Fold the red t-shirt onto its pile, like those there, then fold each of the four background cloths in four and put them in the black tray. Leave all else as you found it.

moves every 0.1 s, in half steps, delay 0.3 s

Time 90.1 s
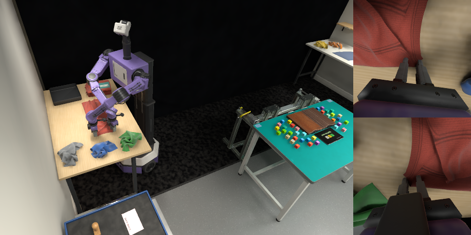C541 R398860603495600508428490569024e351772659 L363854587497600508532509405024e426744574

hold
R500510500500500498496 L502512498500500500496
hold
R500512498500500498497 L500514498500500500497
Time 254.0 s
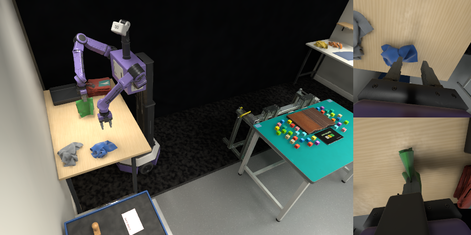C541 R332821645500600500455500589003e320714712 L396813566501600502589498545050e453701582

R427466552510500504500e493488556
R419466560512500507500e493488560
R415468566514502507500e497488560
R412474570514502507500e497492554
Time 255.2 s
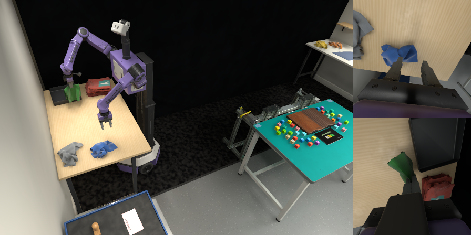C541 R292810678490598519456478587003e317711739 L396813566501600502589498545050e453701582

R418504582519500511500e497508520
R420502584519500511500e497510522
R424504588519500511500e497508522
R431510591519500511500e497510522
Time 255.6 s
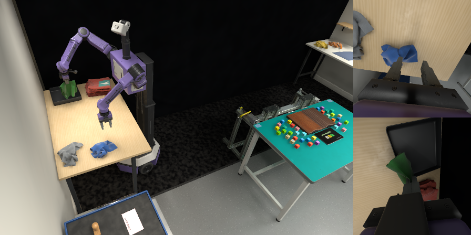C541 R278810693485594530458467584003e316713743 L396813566501600502589498545050e453701582

R433522591519500511500e493516516
R436534587519500511500e491522514
R440544579517500511500e488526507
R448548572515500511500e486528505
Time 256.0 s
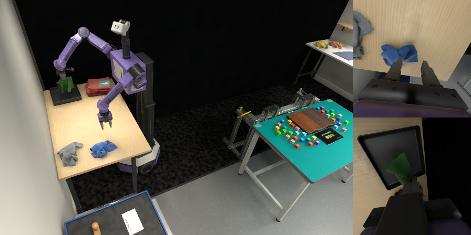C541 R265811710480589540460455580003e316715747 L396813566501600502589499545050e453701582

R461544558514498509500
R472536545510498506500
R483524525
hold
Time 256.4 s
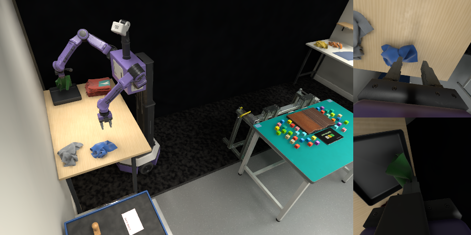C541 R256818723475584549463445575003e313720748 L396813566501600502589498545050e453701582

hold
hold
hold
hold
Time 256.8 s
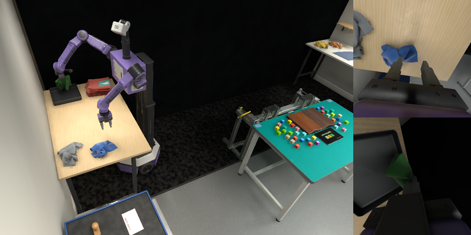C541 R253820727473582550463443574003e313721749 L396813566501600502589498545050e453701582

hold
R500504498
hold
hold
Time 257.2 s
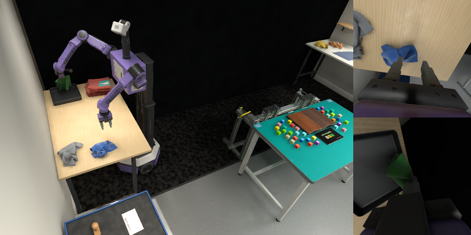C541 R253820727473582550463443574003e313721749 L396813566501600502589498545050e453701582

hold
hold
hold
hold
hold
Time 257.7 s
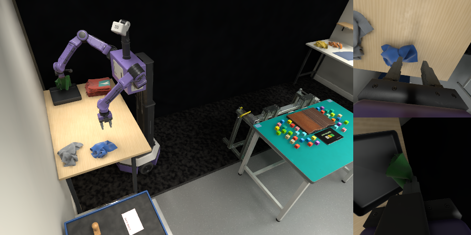C541 R253820726473582550463443574003e313721748 L396813566501600502589498545050e453701582

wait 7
R500506500496500498500
R500506500492500496500
R500506500484500491500
R502506500479500489500
R502506500475500487500
R502506500471500485500
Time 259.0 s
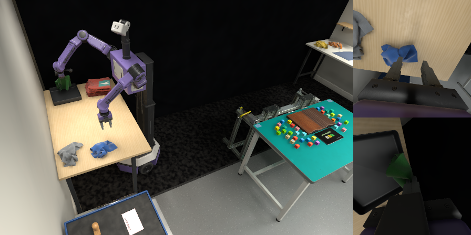C541 R253820726475585546462447576003e313722751 L396814566501600502589498545050e453701582

R500504498469500482500e511526559
R500504498467500482500
R500506498467500482500
R500508498467500482500
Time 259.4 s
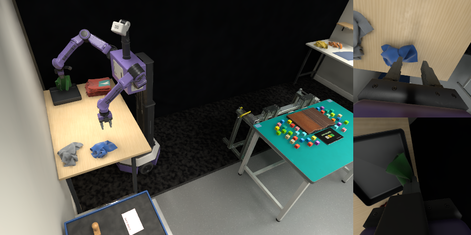C541 R254820725483594531458465584003e315724760 L396813566501600502589498545050e453701582

R500508498467500482500
R500506498469500482500
R502506498471500483500
R502508498473500485500
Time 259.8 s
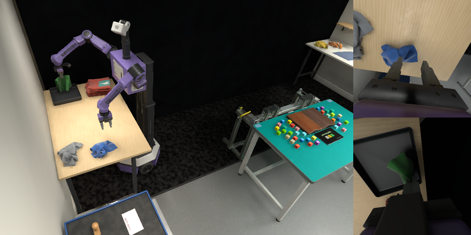C541 R254820724494599512455487588003e317730768 L396813566501600502589498545050e453701582

R500506498479500489500
R500506500482500491500
hold
hold
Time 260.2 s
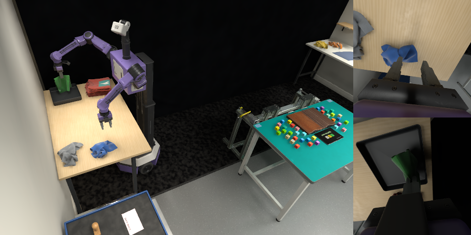C541 R255819723503600495455506589003e318734772 L396813566501600502589498545050e453701582

hold
hold
hold
hold
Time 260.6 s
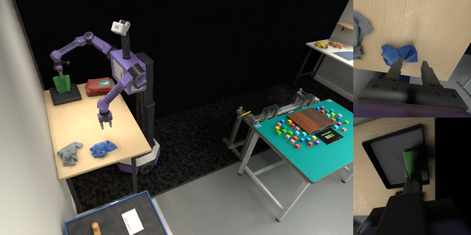C541 R255819723505599490455511589003e318735773 L396813566501600502589498545050e453701582

hold
hold
R502514496
R504522492502500500500
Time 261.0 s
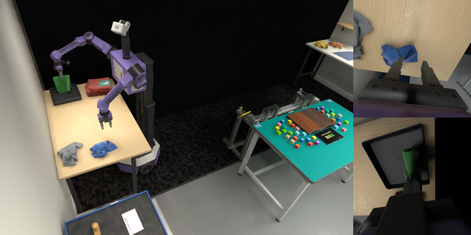C541 R255819723505599491455511589003e318735773 L396813566501600502589498545050e453701582

R507532488504500502500
R509534482504500502500
R515534475504500502500e491506488
R520530467504500502500
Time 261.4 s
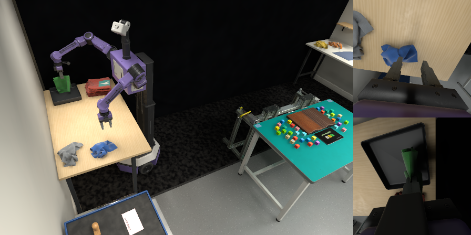C541 R255822722505600492455509589003e317735772 L396813566501600502589498545050e453701582

R524526459504500504500
R526520453504500504500
R529518449504500502500
R527516449504500502500
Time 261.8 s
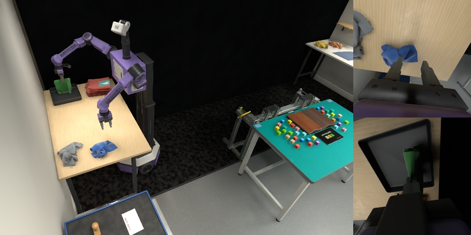C541 R258827717503600495455506589003e316735769 L396813566501600502589498545050e453701582

R526520451504500502500
R524524455506500504500
R524532457508500504500
R522538459508500504500
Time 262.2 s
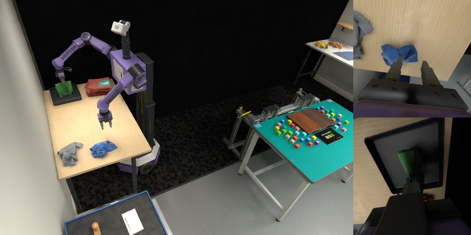C541 R263829708501600498455503589003e314732764 L396813566501600502589498545050e453701582

R522544461510500506500e485500449
R520548463512500507500e485502445
R518552469516500509500e483506435
R515554475519500511500
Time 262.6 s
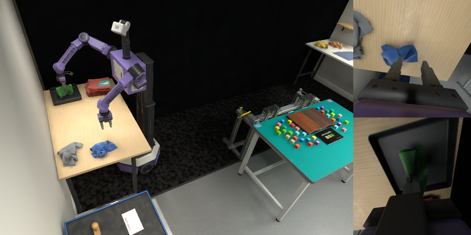C541 R267834701499600503455497589003e311731755 L396813566501600502589499545050e453701582

R511558479525500515500
R509560482531500518500
R505556486533500520500 L500506498
R504548490533500520500
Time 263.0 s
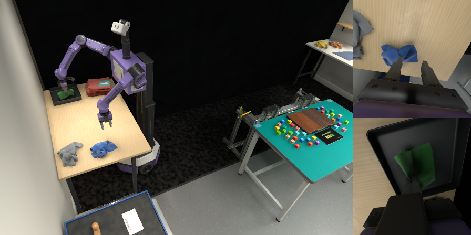C541 R269843697493599515456484588003e308731742 L396813566501600502589499545050e453701582

R502538496529498517500
R502530498525498515500e507522432
R502522500521500511500e507522448
R502518500516500509500
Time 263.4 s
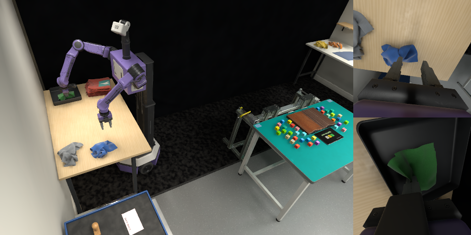C541 R270852695482592534459462583003e308734724 L396813565501600502589498545050e453701582

R500512500510500506500
hold
hold
hold
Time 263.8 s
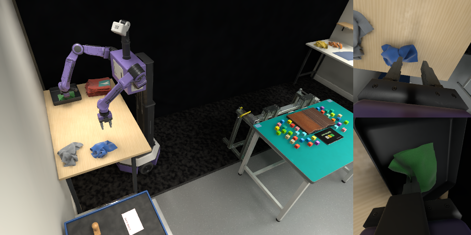C541 R270854696477587543461451578003e309737716 L396813566501600502589498545050e453701582

hold
hold
hold
R498506502
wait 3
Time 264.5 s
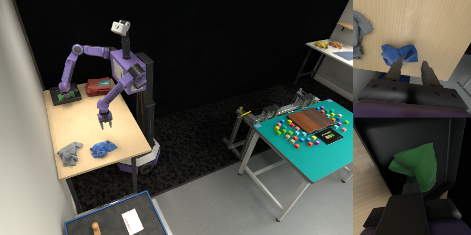C541 R269854696476587544461450578003e309737716 L396813566501600502589498545050e453701582

hold
R502504498500500500515
R504502496500500500513
R506502494
R506502494
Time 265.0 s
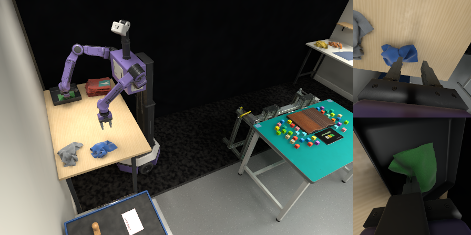C541 R269854696476587544461450578009e309737716 L396813566501600502589498545050e453701582

hold
hold
hold
hold
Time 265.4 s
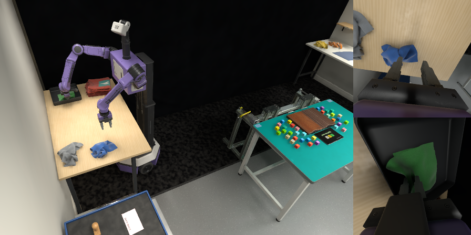C541 R270853695476587544461450578016e309737715 L396813566501600502589498545050e453701582

hold
R504494492
R509480484498500498500
R513462477494500496500
R513450475488500493500e503460530
R517442479483500489500e501454552
R519438483477500487500e501452566
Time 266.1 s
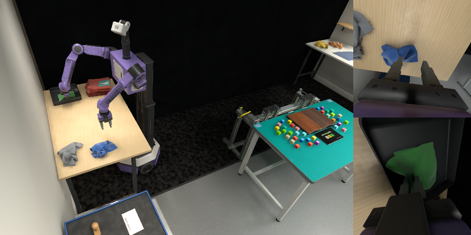C541 R271851694477587543461451578016e310734716 L396813566501600502589498545050e453701582

R521438485477500487500e505454570
R523436485479500487500e507458566
R527438489481500489500e511462565
R528440491483502489500e513464561
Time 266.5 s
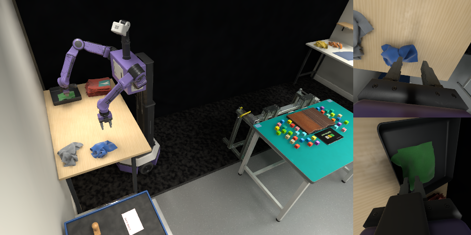C541 R274839689482593533458463583016e310725726 L396813566501600502589498545050e453701582

R528450495486502491500e513472551
R524462497490500494500
R514480499
R506494500498500498500
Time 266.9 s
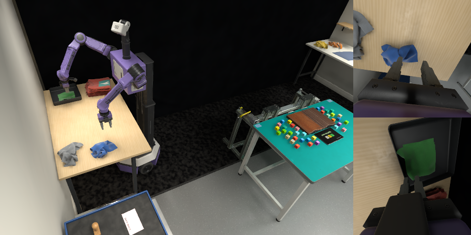C541 R279827687488597521456476587016e313719737 L396813566501600502589498545050e453701582

hold
hold
hold
R500514510496500502500 L500514498500502500514
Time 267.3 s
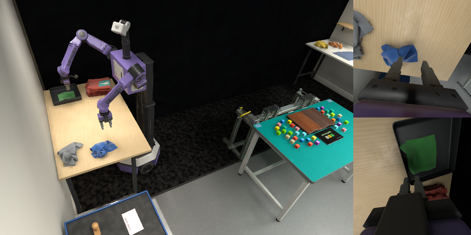C541 R282823687490598518456479587016e314717740 L396813566501600502589498545050e453701582

R499522524492498504500 L498524494500504500500
R500534542488498505500 L495538488500506500500
R499540552484498507500 L493546486500508500500
R501546560480498509500e508524590 L491554486500510500500e467526476
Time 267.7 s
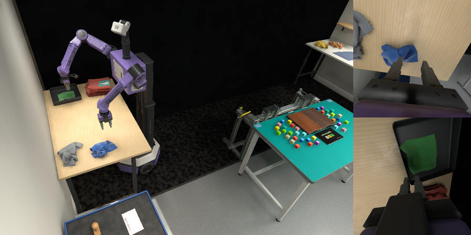C541 R282824687490598517456480588016e314717742 L396814565501600502590498544063e452701581

R501548562477498511500e513530599 L491560488500510500500e463528476
R503550560477498513500e517538599 L493564488500510500500e463532476
R505552560477498513500 L493564488500510500500
R507554558477498515500 L493566488500512502500
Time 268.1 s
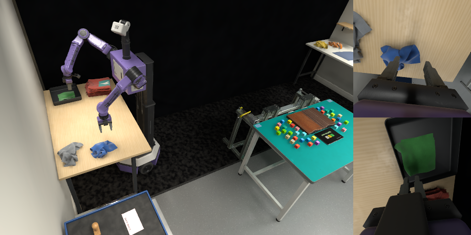C541 R281829696485599507456487589016e315721756 L394822563501600502592498540064e447706577

R509552555477498515500 L493568488500512502500
R510546545479498515500 L495564490500512502500
R508538532483500513500 L494552492498510500500
R505526518 L498534496
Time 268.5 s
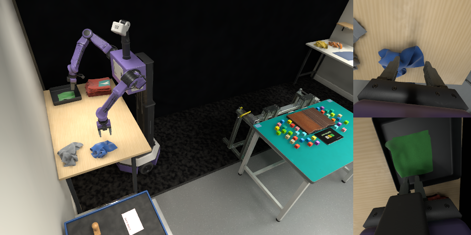C541 R282837707477597493455496589016e321729774 L393832561501600502594498533064e441713572

R502516508 L498518498
hold
hold
R500506500
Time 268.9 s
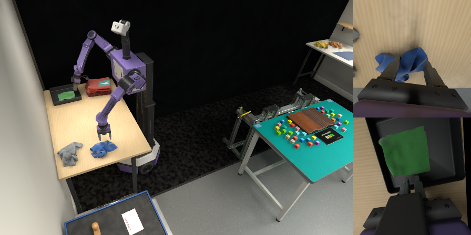C541 R283842712470594484455501589016e325735782 L392840560502600502596498528064e438717570

hold
R500506500500498500540 L500506500500500500506
R498504496502494498540
R496500492504488498537 L500508498
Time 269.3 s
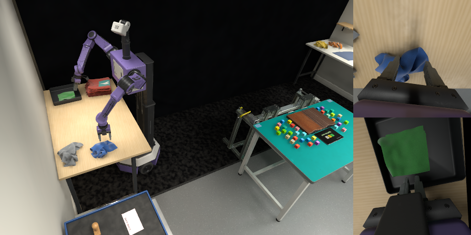C541 R283843712470594484455501589016e325735782 L392840560501600501596498528064e438717571

R493496486506480496500e491488486 L500510498
R491494484508472494500e487484477 L502512496
R489490481508466492500e485480471 L502512496
R487490479508462490500e485482471 L502512496
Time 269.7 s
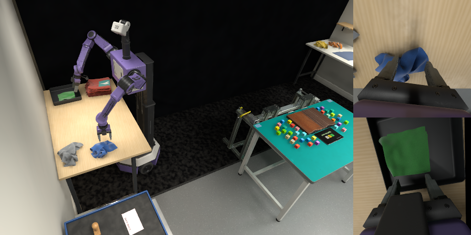C541 R283842711472595484450500586074e324734780 L392840559502600501596498528070e437718570

R485488477508458490500e487488477 L500512496
R485488477508456490500 L500512498
R487490479508454492500 L500512498
R487490479506454494500 L500512498
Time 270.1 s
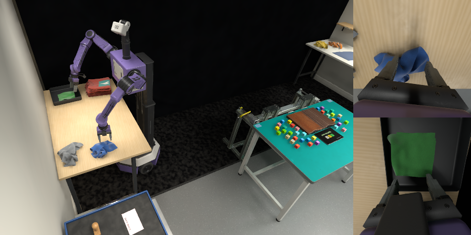C541 R281839708481597484432498573074e321731776 L392841559502600501596498528070e437718570

R485492479506454494500 L502512496
R483492481504456494500 L502512496
R485496481504456494500 L502512496
R485498483504454496500 L500512498
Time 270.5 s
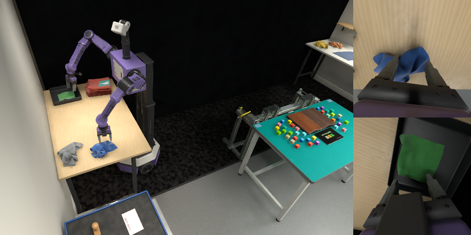C541 R279837705489598484414499551074e319731772 L392842558502600501596498528070e437719570

R485502483506454498500e485512479 L500512498
R485502485504454498500 L500514498
R485504485504454498500
R483504485504454498500 L500512498
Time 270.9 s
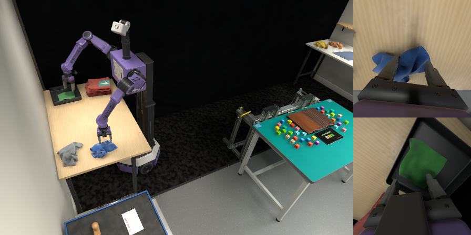C541 R277835702496599485403500526074e316732769 L392843558502600502596498528070e437720569

R483506487504454500500 L500512498
R483506487502454500500 L500514498
R483506489502454500500 L500514498
R481506487500454502500 L500512500
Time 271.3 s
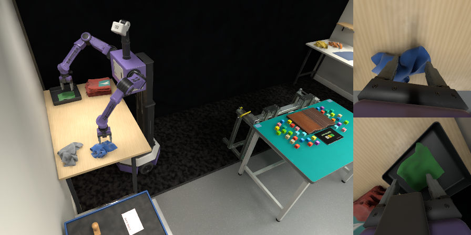C541 R274835700501599488400501497074e314734764 L392844557501600501596498528070e436721569

R481506487500454502500 L500512500
R481506487500454502500 L500512500
R481506487500454500500 L500514498
R481506485500454500500 L500514498
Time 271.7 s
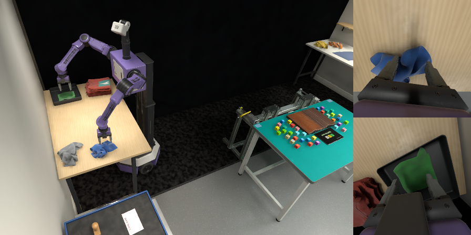C541 R270835699504599489405501469074e312735761 L392846557502600502596498528070e436722569

R483506487500454500500 L500514500
R485508489500452500500e493516484 L500514500
R486506491498454500500e491522486 L500514500
R486506491498454500500 L500512498
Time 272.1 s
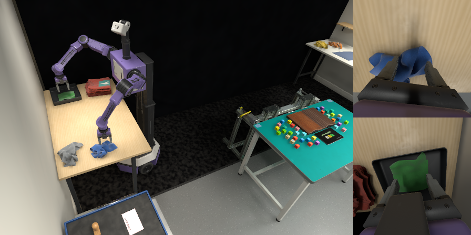C541 R267835697507599491417501444074e310737756 L392847557502600501596498528070e435723568

R484506491498454500500 L500512498
R486506491498454498500 L502514500e494502500
R488506493498454496500 L502514500e494502500
R488506493498454496500 L500514500e494504500
